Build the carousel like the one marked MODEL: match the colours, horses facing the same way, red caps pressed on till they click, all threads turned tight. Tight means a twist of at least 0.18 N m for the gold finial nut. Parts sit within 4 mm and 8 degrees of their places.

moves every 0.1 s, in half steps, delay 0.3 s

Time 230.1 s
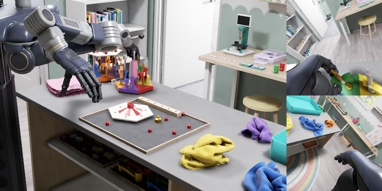C521 R453605537502600500593498463096t515488623i521606624m504606625r487607622l472604602e473579601 L489665839516599497473501404026t515474625i523432625m507433626r490460566l478461560e411627777

L501422442500504502500t500510500i500491500m500490500e454476509
L501446416500506504500e448490505
L501478400500506504500e448504501
L501504394500506504500
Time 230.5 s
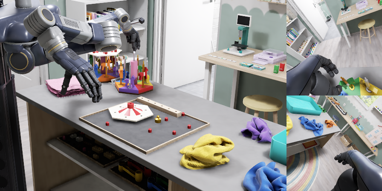C521 R453605537502600500593498463096t515488623i521606624m504606625r487607622l472604602e473579601 L489643834515599497472501404030t515476625i524430625m507431626r490460566l478461560e410617780

L501524392500508506500
L501534394500508506500
L503538394500506504500e464528490
L503538394498506504500e468524492
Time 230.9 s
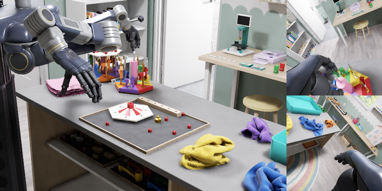C521 R453605537502600500593498463096t515488623i521606624m504606625r487607622l472604602e473579601 L488639811513599497467502406046t515484625i524423625m507423626r490460566l478461560e406618780

L501538394498508506500e478528490
L501538396500508506500e484528490
L501538396500506504500e490524490
L501538396500506504500e496524490
